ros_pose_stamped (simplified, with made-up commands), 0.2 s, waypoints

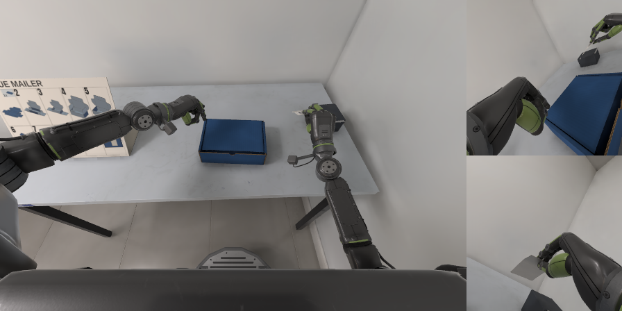R 584 -265 977, 92 0 -38, 38 0 92, 0, tips 15 42 124, 25 51 125, 7 53 125, -10 43 56, -22 42 51. L 581 111 957, 27 -42 -87, -69 54 -48, 0, tips 21 -45 80, 17 -48 124, 6 -43 75, -10 -40 66, -23 -38 60. Base. Head 0 55. Camera 95 0 1418, 57 0 -82, 0 -100 0
right_pose: {position: {x: 0.5840, y: -0.2651, z: 0.9766}, orientation: {x: 0.587, y: 0.590, z: 0.392, w: 0.393}}
right_gripper: {position: 0.0000}
right_thumb: {thumb_x: 0.0153, thumb_y: 0.0417, thumb_z: 0.1241}
right_index: {index_x: 0.0248, index_y: 0.0509, index_z: 0.1255}
right_middle: {middle_x: 0.0066, middle_y: 0.0534, middle_z: 0.1245}
right_ring: {ring_x: -0.0103, ring_y: 0.0430, ring_z: 0.0555}
right_little: {little_x: -0.0220, little_y: 0.0418, little_z: 0.0507}
left_pose: {position: {x: 0.5812, y: 0.1106, z: 0.9565}, orientation: {x: -0.405, y: 0.877, z: -0.255, w: 0.037}}
left_gripper: {position: 0.0000}
left_thumb: {thumb_x: 0.0207, thumb_y: -0.0445, thumb_z: 0.0803}
left_index: {index_x: 0.0173, index_y: -0.0480, index_z: 0.1243}
left_middle: {middle_x: 0.0059, middle_y: -0.0433, middle_z: 0.0746}
left_ring: {ring_x: -0.0099, ring_y: -0.0402, ring_z: 0.0664}
left_little: {little_x: -0.0226, little_y: -0.0384, little_z: 0.0600}
base: {forward: 0.0000, left: 0.0000, turn_left: 0.000}
head: {pan: 0.000, tilt: 0.961}

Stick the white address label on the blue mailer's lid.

right_pose: {position: {x: 0.5790, y: -0.2285, z: 0.9789}, orientation: {x: 0.586, y: 0.585, z: 0.395, w: 0.398}}
right_gripper: {position: 0.0004}
right_thumb: {thumb_x: 0.0167, thumb_y: 0.0542, thumb_z: 0.1193}
right_index: {index_x: 0.0221, index_y: 0.0430, index_z: 0.1222}
right_middle: {middle_x: 0.0056, middle_y: 0.0483, middle_z: 0.1220}
right_ring: {ring_x: -0.0106, ring_y: 0.0425, ring_z: 0.0560}
right_little: {little_x: -0.0213, little_y: 0.0409, little_z: 0.0515}
left_pose: {position: {x: 0.5812, y: 0.1108, z: 0.9565}, orientation: {x: -0.405, y: 0.877, z: -0.255, w: 0.037}}
left_thumb: {thumb_x: 0.0204, thumb_y: -0.0444, thumb_z: 0.0805}
left_index: {index_x: 0.0173, index_y: -0.0481, index_z: 0.1243}
left_middle: {middle_x: 0.0059, middle_y: -0.0433, middle_z: 0.0754}
left_ring: {ring_x: -0.0099, ring_y: -0.0404, ring_z: 0.0665}
left_little: {little_x: -0.0224, little_y: -0.0386, little_z: 0.0606}
